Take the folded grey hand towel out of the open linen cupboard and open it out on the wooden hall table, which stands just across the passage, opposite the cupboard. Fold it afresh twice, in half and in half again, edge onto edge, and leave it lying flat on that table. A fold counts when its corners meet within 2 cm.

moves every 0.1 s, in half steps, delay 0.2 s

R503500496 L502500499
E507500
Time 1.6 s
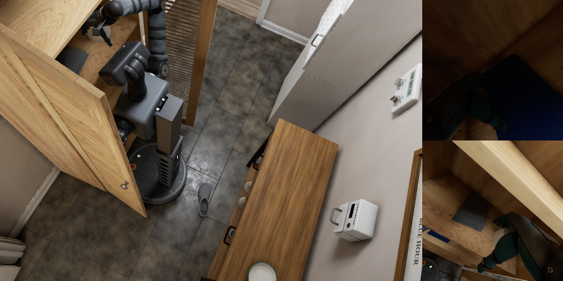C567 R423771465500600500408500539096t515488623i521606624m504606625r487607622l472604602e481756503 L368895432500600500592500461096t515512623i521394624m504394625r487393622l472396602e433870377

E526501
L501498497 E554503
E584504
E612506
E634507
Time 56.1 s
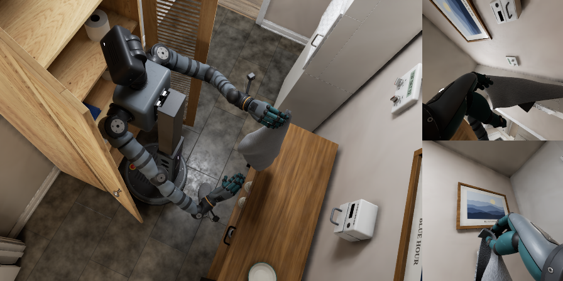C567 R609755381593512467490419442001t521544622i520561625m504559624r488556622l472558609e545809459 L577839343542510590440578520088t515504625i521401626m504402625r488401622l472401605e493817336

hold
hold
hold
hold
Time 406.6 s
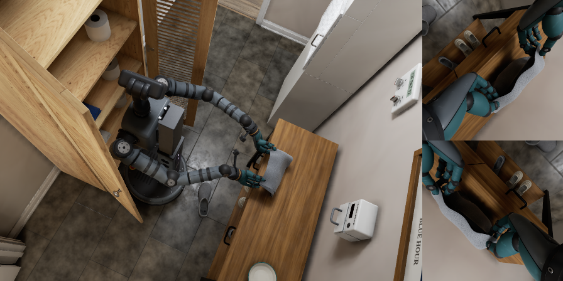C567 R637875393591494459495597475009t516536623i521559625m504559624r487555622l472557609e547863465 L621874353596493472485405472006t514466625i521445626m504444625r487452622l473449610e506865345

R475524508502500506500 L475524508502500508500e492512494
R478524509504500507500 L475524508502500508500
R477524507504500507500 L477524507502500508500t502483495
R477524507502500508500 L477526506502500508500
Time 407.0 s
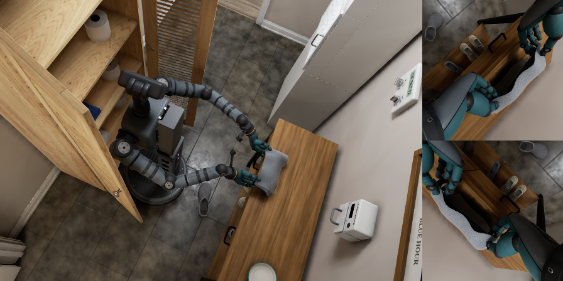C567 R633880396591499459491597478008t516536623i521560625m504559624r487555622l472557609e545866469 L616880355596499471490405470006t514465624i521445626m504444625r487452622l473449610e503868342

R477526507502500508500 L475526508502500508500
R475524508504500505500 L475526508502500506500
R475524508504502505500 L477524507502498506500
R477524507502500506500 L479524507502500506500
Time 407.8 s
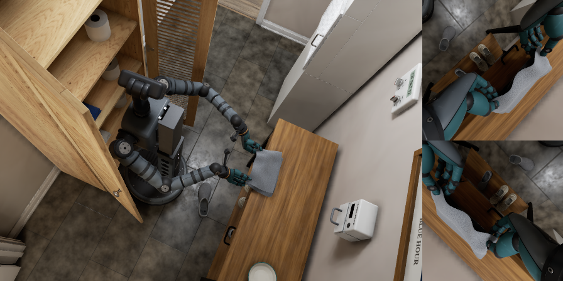C567 R624892399590509458482597482008t516537623i521560625m504559624r487555622l472557609e542869475 L607892359596509472499405468006t514464625i521444626m504443626r487452622l473449610e498874340

R490510501 L492510501
hold
Ll500501500
hold
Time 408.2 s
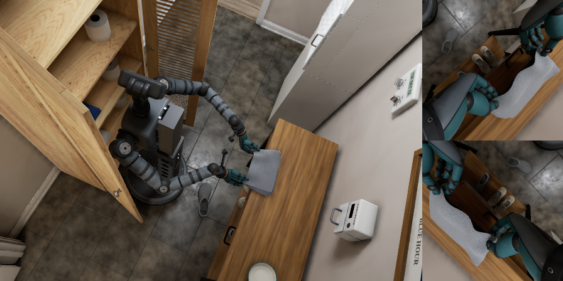C567 R622895400590511459480596482008t516537623i521560625m504560625r487555622l472557609e542870476 L605895359595510472500405467006t514464625i521444626m504443626r487452622l473449610e497875340

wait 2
R503500497499500498500 L504500499
R511502494 L510502497499500498500e509500514
R513502494501500496500 L513502496
R512500492 L511502494499500498500
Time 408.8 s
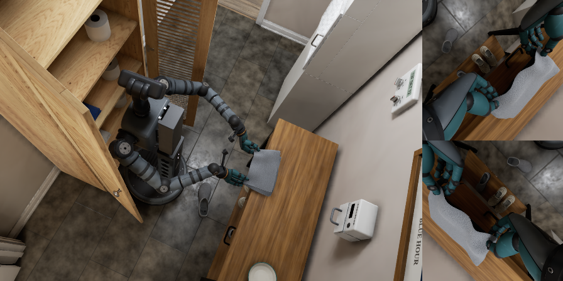C567 R623896399590510458481596482008t516537623i521560625m504560625r487555622l472557609e542870475 L607895359595510472500405468006t514464625i521444626m504443626r487452622l473450610e498875341

R510500492499500498500e502506480 L511500494
R510500492499500498500 L511502494499500498500
R513502494499500498500 L513502496499500498500
R513500494499500496500 L513500496499500498500
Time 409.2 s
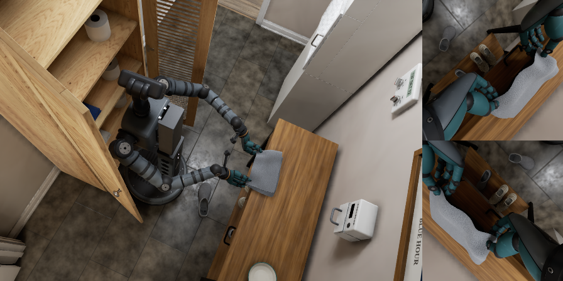C567 R626896398591508458483597482008t516537623i521560625m504559624r487555622l472557609e542871472 L610896358596508472499405468006t514464625i521444626m504443626r487452622l473450610e500874343

R510500497
L499500498
hold
R496500499
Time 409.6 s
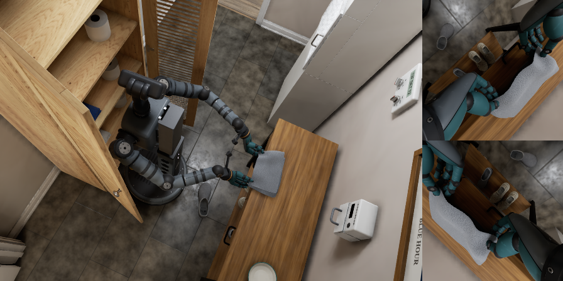C567 R629896397591507458484597481008t516537623i521560626m504560625r487555622l472557609e543870470 L612896357596507472498405469006t514464625i521444626m504443626r487452622l473450610e501873344

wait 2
R496500499499500503500
Rt500507498i500493498m500499499r500502500l500502500
Rt500497500i500500499m500504500r500508500l500508500
R497500499t499494502i500502500r500508500l501508500
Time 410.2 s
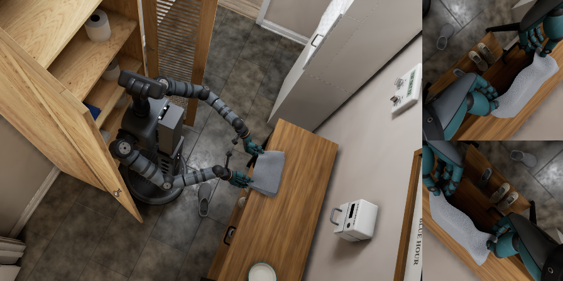C567 R628896397591507458483597481008t516537623i521560626m504559625r487555622l472557609e543870470 L612896357596507472498405469006t514464625i521444626m504443626r487452622l473450610e501873344

R497502499t499488502i500508500m500509501r500511500l500509500
Rt499492501i500505500m500503501r500505500l500505500
R496500499t499489500i500508500m500507501r500508500l500508500
R496500499t500495500i500501500m499500500r500501500l500502500
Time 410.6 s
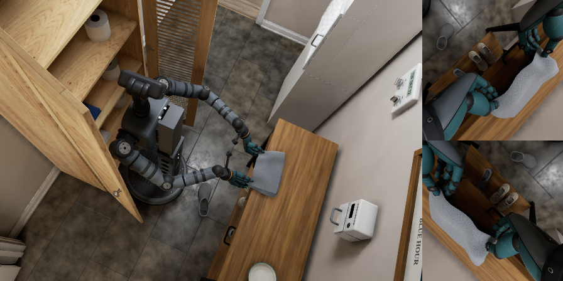C567 R628897397591507458483597481022t515529625i521565626m504566625r487565622l472566609e543870470 L612896357596507472498405469006t514464625i521444626m504443626r487452622l473450610e501873344

R497502499t500494500i500505500m500506500r500506500l500507500
R496502499t501500500i500501500m500502500r500502500l500503500
R488500502t500496500i500507500m500508500r500508500l500508500
R480500509t500495500i500507500m500507500r500507500l500507500
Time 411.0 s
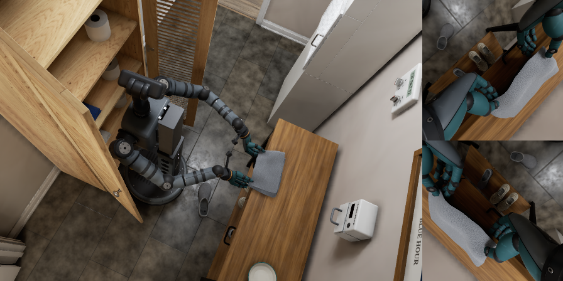C567 R628897397591507458483597481035t515521625i521571626m504571625r487571622l472573609e543871470 L612896357596507472498405469006t514464625i521444626m504443626r487452622l473450610e501873344

R467498515
R459494517
R466496517
R475498512
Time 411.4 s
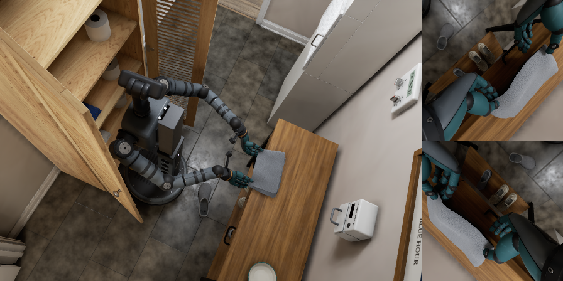C567 R623897400591507458483597481046t515517625i521577626m504577626r487577622l472580609e540872477 L612896357596507472498405469006t514464625i521444626m504443626r487452622l473450610e501873344

R485500507
hold
hold
hold
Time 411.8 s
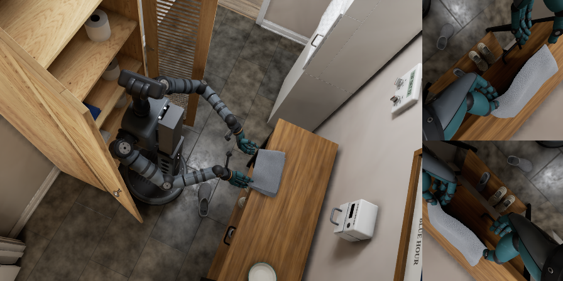C567 R619897402591507458483597481047t515516625i521578626m504578626r487578622l472580609e539872480 L612896357596507472498405469006t515464625i521444626m504443626r487452622l473450610e501873344

R497498499
hold
R499498498
hold
R497498499
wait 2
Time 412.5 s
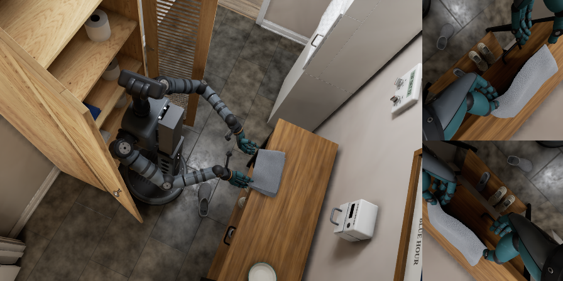C567 R619897402591507458483597481047t515516625i521578626m504578626r487578622l472580609e539872480 L612896357596507472498405469006t514464625i521444626m504443626r487452622l473450610e501873344

R498498501 L497500499499500498500
Lt502488496i499508497m501504498r500498500l499497500
L496502499t501499499i500499499m500498499r500489501l499491500
L496504499502500499500t501500500m500499500r500490500l500493500
L497504499t500506500i500493499m500493500r500486501l499487500
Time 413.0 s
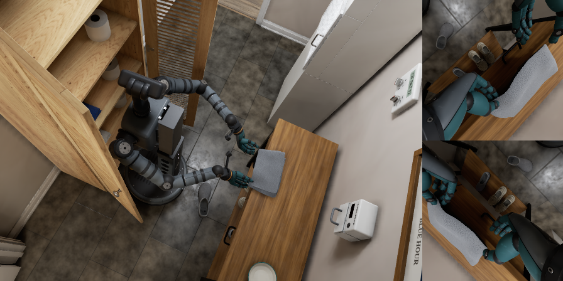C567 R619897402591507458483597481047t515516625i521578626m504578626r487578622l472580609e539871480 L612896357596507472497405469007t515464624i521443626m504442626r487449622l472447610e501873344

L497504499t500502500i500498499m500497500r500496500l500494500
Lt500508500i499492499m500493500r500493500l500494500
L498502501t500502500i500498500m500499500r500499499l501497500
L498502501t500506500i500494500m500494500r500493499l500492500
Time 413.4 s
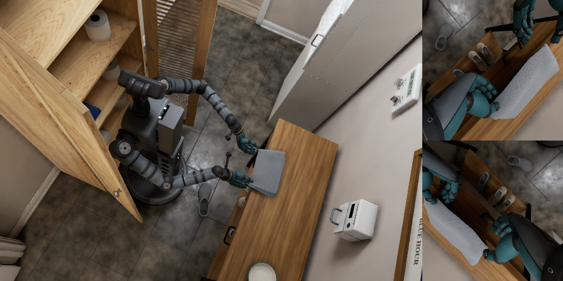C567 R619897402591507458483597481047t515516625i521578626m504578626r487578622l472580609e539871480 L612898357596507472497405468016t515469624i521438625m504437626r487438622l472437610e501874344

L496502499t500501500i500499501m500498500r500497500l500496500
L496504499t500507500i500493500m500493500r500492500l500492500
L496504499t500502500i500499500m500499500r500498500l500498500
L485502501502498499500t500507500i500494500m500494500r500494500l500493500
